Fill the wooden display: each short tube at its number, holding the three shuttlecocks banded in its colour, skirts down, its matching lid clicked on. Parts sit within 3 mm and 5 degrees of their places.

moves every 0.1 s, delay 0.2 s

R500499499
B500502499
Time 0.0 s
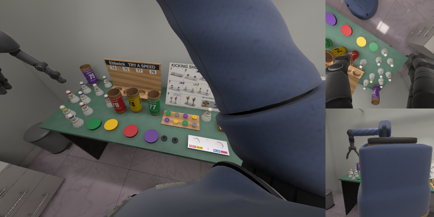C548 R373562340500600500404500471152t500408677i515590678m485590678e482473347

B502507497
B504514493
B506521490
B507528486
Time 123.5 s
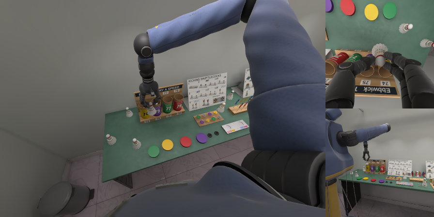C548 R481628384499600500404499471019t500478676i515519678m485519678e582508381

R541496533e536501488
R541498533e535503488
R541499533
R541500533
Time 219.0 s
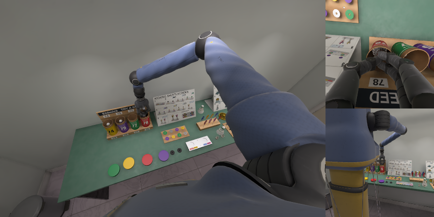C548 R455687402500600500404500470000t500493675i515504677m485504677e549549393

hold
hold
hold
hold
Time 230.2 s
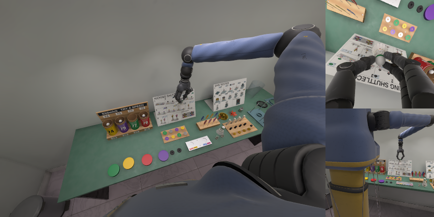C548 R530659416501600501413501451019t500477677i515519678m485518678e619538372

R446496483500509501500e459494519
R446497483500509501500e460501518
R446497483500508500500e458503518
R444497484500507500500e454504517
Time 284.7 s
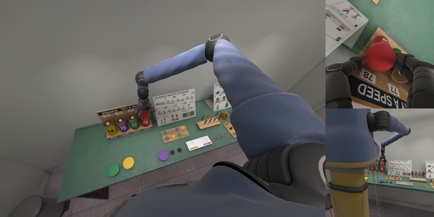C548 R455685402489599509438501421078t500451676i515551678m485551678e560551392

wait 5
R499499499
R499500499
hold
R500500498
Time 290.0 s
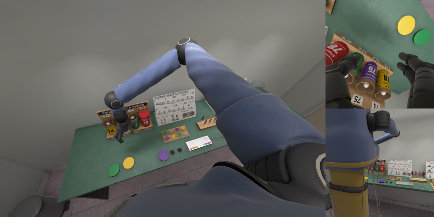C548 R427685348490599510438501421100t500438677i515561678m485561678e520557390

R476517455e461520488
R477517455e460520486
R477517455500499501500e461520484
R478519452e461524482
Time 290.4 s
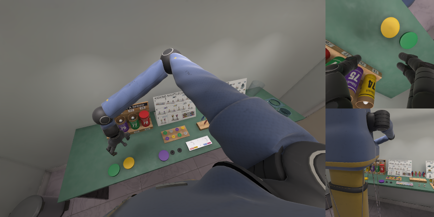C548 R417693330489599510438501421100t500438677i515561678m485561678e503566385

R477517454e462522480
R479525456e464528478
R481531461e469530478
R486532472e480529483
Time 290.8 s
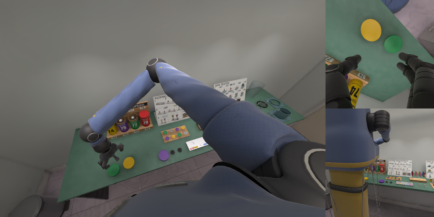C548 R407704310489599509439501421100t500438677i515561678m485561678e485576376

R491530482e489525488
R496526491e496520493
R499521494
R499516497
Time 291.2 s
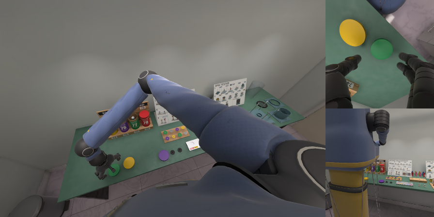C548 R404716303489599509439501421100t500438677i515561678m485561678e478586370

R498512497
R499507498
hold
hold
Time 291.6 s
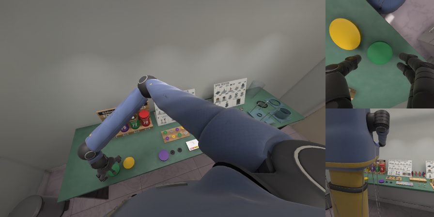C548 R403720303489599509439500421100t500438677i515561678m485561678e478590368

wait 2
R500502500
R500506501
R500509501
R500510500
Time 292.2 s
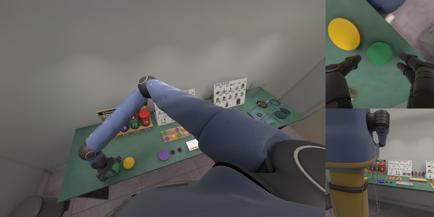C548 R403722303489599509439500421100t500438677i515561678m485561678e478591369

R500509500
R500507500
R499506500
R499504499
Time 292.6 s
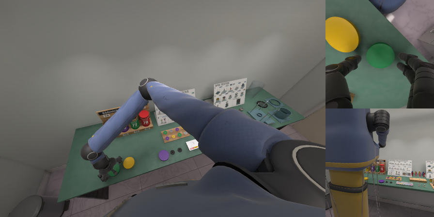C548 R403726303489599509439500421100t500438677i515561678m485561678e479594368

R500502499
hold
hold
hold
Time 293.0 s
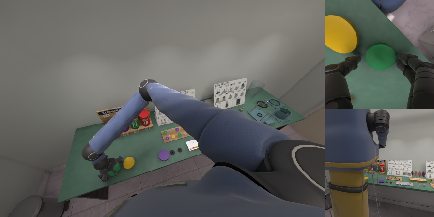C548 R403727303489599509439500421100t500438677i515561678m485561678e479595368

hold
R500500499
R500501499
hold
R500501499
hold
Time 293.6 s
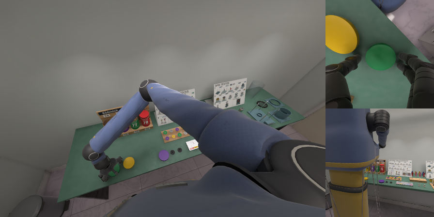C548 R403728303489599509439500421100t500438677i515561678m485561678e479595368

R500501499
hold
R500499499
hold
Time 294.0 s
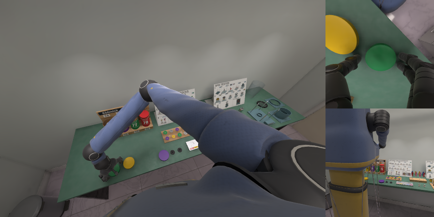C548 R403728303489599509439500421100t500438677i515561678m485561678e479596368

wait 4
Rt500503500i500499500m500499500
hold
Rt500507500i500495500m500496500
Rt500511500i500492500m500492500
Rt500515499i500488500m500489500
Rt500513499i500490500m500490500
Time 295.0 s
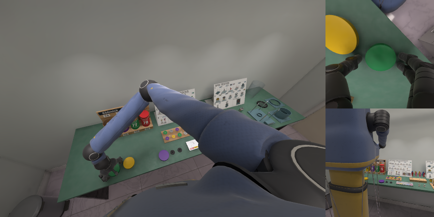C548 R403728303489599509439500421094t500442677i515559678m485559678e479596368

Rt500493500i500502500m500502500
R500499499t500490500i500504500m500504500
Rt500489500i500505500m500505500
Rt500495500i500503500m500503500
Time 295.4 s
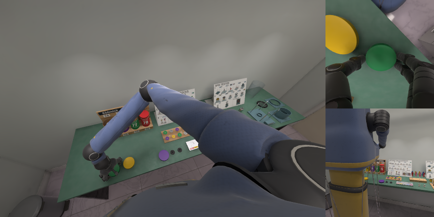C548 R403728303489599509439500421083t500448676i515553678m485553678e479596368

Rt500501500i500499500m500499500
Rt500506500i500495500m500495500
hold
Rt500505500i500495500m500495500
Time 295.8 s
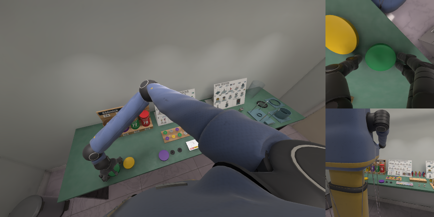C548 R403728303489599509439500421090t500443676i515555678m485555678e479596367

Rt500505500i500495500m500495500
Rt500505500i500495500m500495500
Rt500500501i500495500m500495500
Rt500503500i500497500m500498500
Rt500510499i500494499m500494499
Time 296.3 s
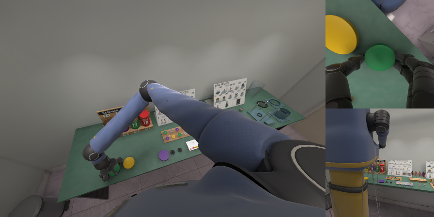C548 R403728303489599509439500421080t500447677i515550678m485550678e479596367

Rt500516498i500491499m500491499
Rt500516498i500490499m500490499
Rt500516498i500488499m500488499
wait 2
R500496499
R501490499
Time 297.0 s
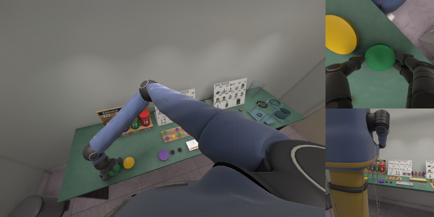C548 R403728303489599509439500421077t500449676i515549678m485549678e479596367

R501484499
R501481499
R499475500
R499470500
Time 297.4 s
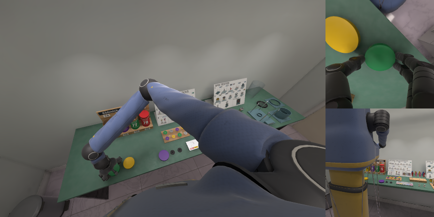C548 R404724303489599509439500421077t500449676i515549678m485549678e479592369

R501463505e504474510
R504455512e509466514
R508453522e518463519
R511458529e525466521
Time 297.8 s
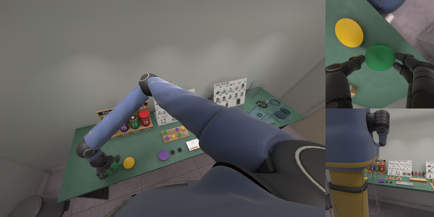C548 R404708306488599509439500421077t500449676i515549678m485549678e481582373

R512465536e532470522
R512469541e536472522
R512470543e536473519
R512471543e536475517
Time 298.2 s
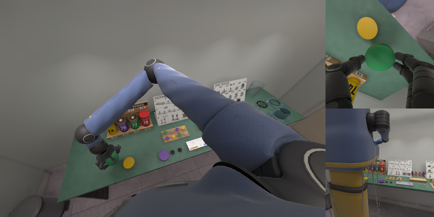C548 R409693320488599509439500421077t500449676i515549678m485549678e492569381

R511471541e535475515
R510473540e535477514
R511474543e536478513
R512476546e536480511
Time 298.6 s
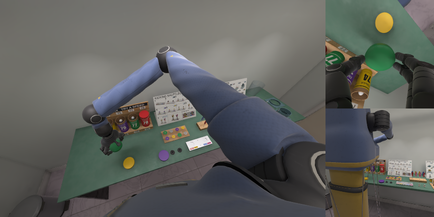C548 R414681338488599509439500421077t500449676i515549678m485549678e507558387

R513479547e536483509
R512483548e536486508
R513488548e535491507
R513490549e530492505
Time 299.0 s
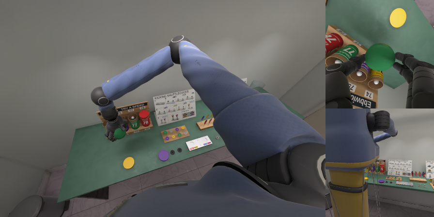C548 R419672355488599509439500421077t500449676i515549678m485549678e522549391

R513497549500501500500e528496504
R513501548
R512499545
R511501538
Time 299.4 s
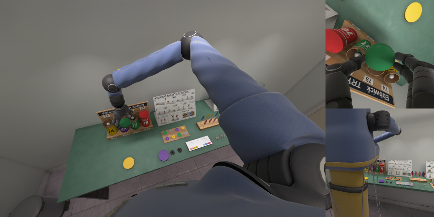C548 R426671379489599508439500421077t500449676i515549678m485549678e534547392

R509502531
R507505523
R505509514
R503511508
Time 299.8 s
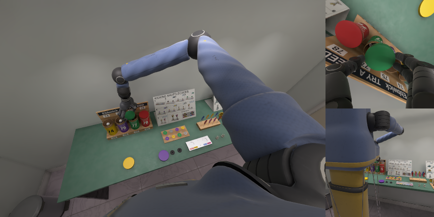C548 R430672393489599508439499421077t500449676i515549678m485549678e540549392

R501510502
R499509499
R499507498e497503501
R499505499e497502501
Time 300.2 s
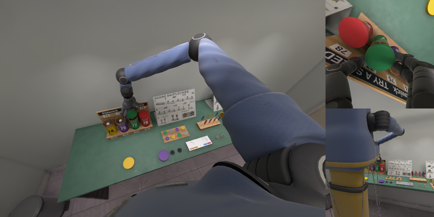C548 R431677395489599508439500421077t500449676i515549678m485549678e541552393

R499502499
hold
hold
hold
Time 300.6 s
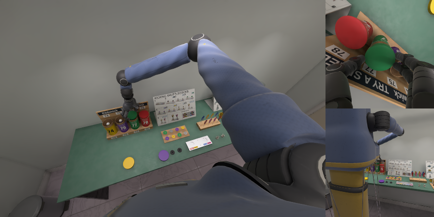C548 R431678395489599509439500421077t500449676i515549678m485549678e540551393

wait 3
R499501499
R499502499
R499503499501500499500
R499503499
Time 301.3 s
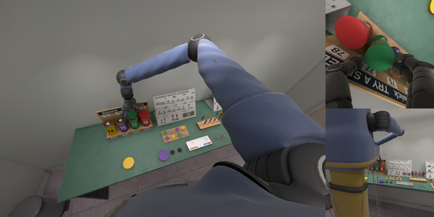C548 R431679395489599509438500421077t500449676i515549678m485549678e540552393

R499504498
R500504498
R500503498
hold
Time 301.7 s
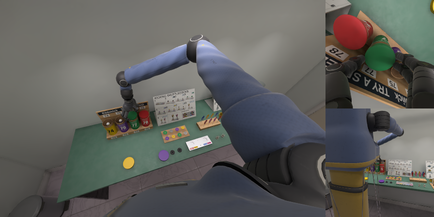C548 R431681395489599509438501421077t500449676i515549678m485549678e539553393

R499500499
hold
hold
hold
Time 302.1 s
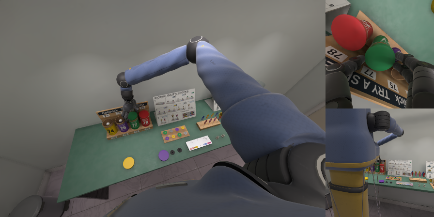C548 R431682395489599509439501421077t500449676i515549678m485549678e539553393

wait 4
R500500498
hold
R499500498
R499500499
R499501499
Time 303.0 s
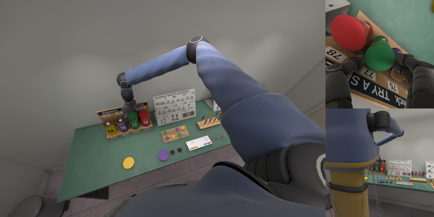C548 R431682395489599509438501421077t500449676i515549678m485549678e539554393

R500501499
R500501499
R499501499
R499501499
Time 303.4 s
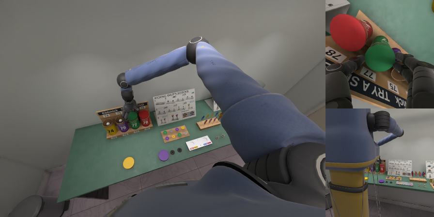C548 R431683395489599509439501421077t500449676i515549678m485549678e539554393

R499501498
R499501499
R499502499
hold
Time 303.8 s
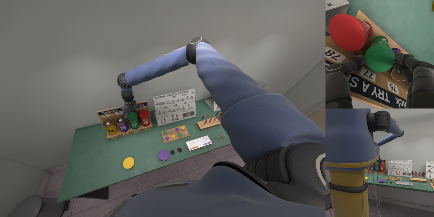C548 R430683395489599509439501421077t500449676i515549678m485549678e539555393

R500502499
hold
R500500499
R499500499
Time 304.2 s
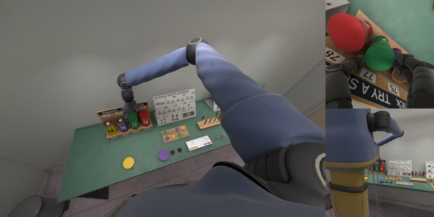C548 R431684395489599509439501421077t500449676i515549678m485549678e538555392

R499501499
hold
R500501498
hold
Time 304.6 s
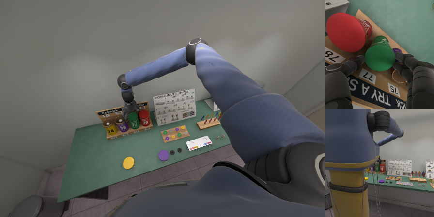C548 R430685396489599509439501421077t500449676i515549678m485549678e538556392

R499501498
R499501498
R499502498
hold
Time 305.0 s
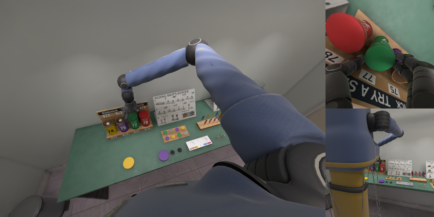C548 R430686395489599509439501421077t500449676i515549678m485549678e538556393

R500502499
hold
hold
R499499499
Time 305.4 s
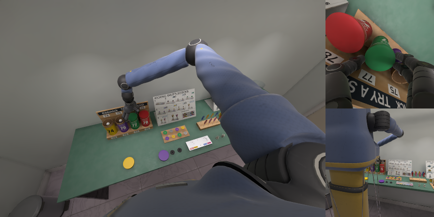C548 R430686396489599509438501421077t500449676i515549678m485549678e538556393

hold
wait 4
R500499498
R500498498
R500497498
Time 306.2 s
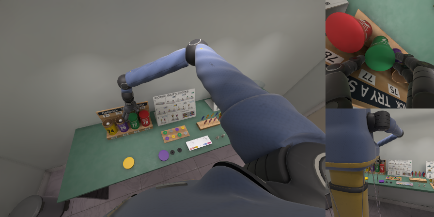C548 R430686395489599509439501421077t500449676i515549678m485549678e538556393

R499496499
hold
hold
hold
hold
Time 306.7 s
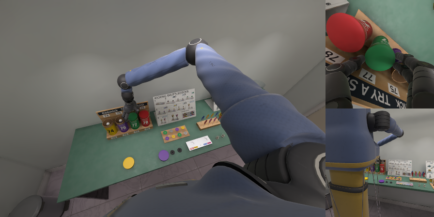C548 R430685395489599509439501421077t500449676i515549678m485549678e538556392

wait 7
R499499498
hold
R499500499
hold
R499500499
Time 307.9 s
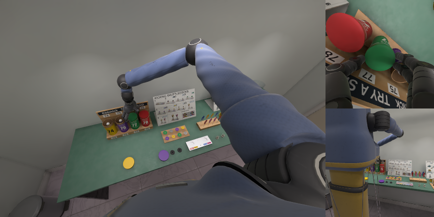C548 R430685395489599509439501421077t500449676i515549678m485549678e538556392

R499500499
hold
R500500499
R500501498
R499499499
R499498499
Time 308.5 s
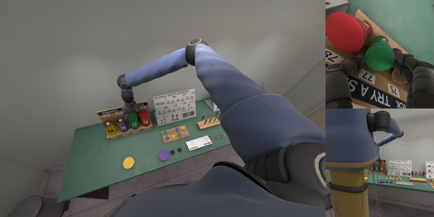C548 R430686395489599509439501421077t500449676i515549678m485549678e538556393

hold
hold
hold
hold
Rt500514499i500489499m500490499
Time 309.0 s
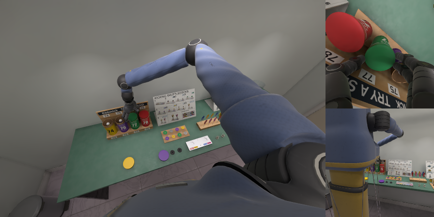C548 R430685395489599509439501421080t500447676i515551678m485550678e538556392

Rt500506500i500495500m500495500
Rt500499500i500501500m500501500
Rt500498500i500502500m500502500
Rt500497500i500503500m500503500
Rt500497500i500504500m500504500
Rt500496500i500505500m500505500
Rt500497500i500503500
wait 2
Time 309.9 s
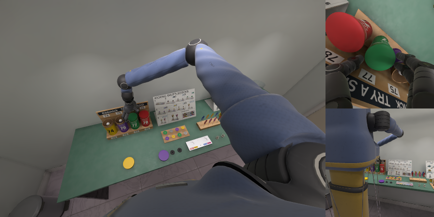C548 R430685395489599509439501421089t500443677i515555678m485555678e538556392

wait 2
R500494498
R500487498
R499481499
R500478497
R506476491
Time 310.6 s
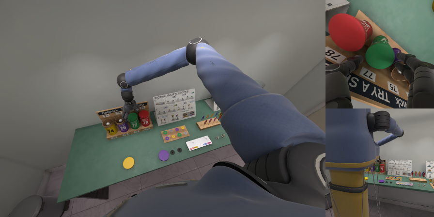C548 R430681395489599510438501421089t500443677i515555678m485555678e539554392

R515478483
R527486472e525491501
R536495464t500496500i500504500m500504500e529496500
R540501461t500495500i500506500m500506500e531501500
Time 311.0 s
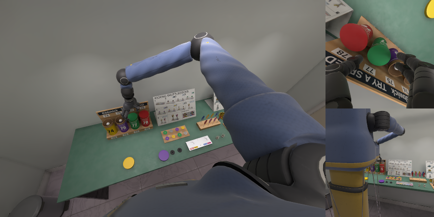C548 R436674389489599510439501421089t500443677i515555678m485555678e546549393

R540506460t500495500e531506500
R538507461e528506499
R537513460e526512499
R537518461e527517499
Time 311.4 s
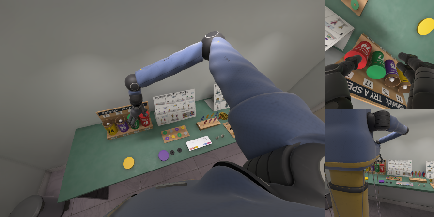C548 R452677373489599510438501421100t500438677i515560678m485560678e557551393

R536517464e526516498
R538526461e526523498
R537525462499500500500e526524496
R536525462e525524495
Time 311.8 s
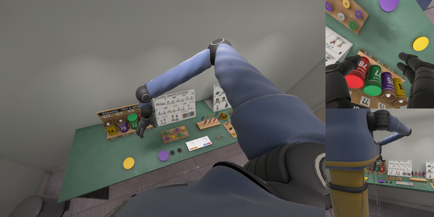C548 R470686355489599510438501421100t500438677i515561678m485561678e567557392

R536526462e524526494
R535524464e525526493
R535527465e527529492
R533529468e528531490
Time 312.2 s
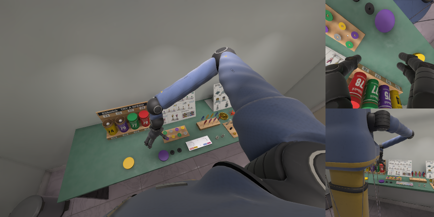C548 R483695342489599509438500421100t500438677i515561678m485561678e575568390

R530533471e528533488
R522534478e524532488
R513531486e519528490
R506527492e514522492
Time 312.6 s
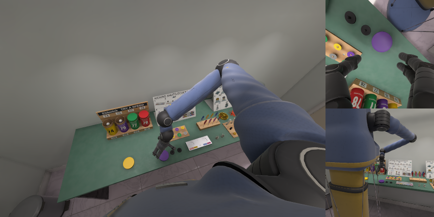C548 R495709331489599509438500421100t500438677i515561678m485561678e584581386

R502522495
R500516496
R500513496
R500507498
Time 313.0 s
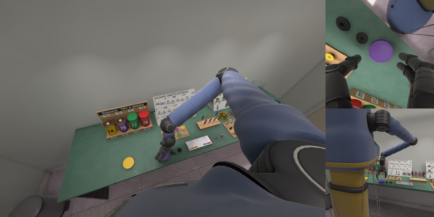C548 R497720328489599509438500421100t500438677i515561678m485561678e586589383

hold
hold
hold
hold
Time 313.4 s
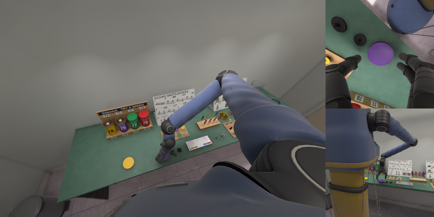C548 R497721328489599509438500421100t500438677i515561678m485561678e586591382

hold
R499502499
R498505499
R498507499
R499508499
R499508499
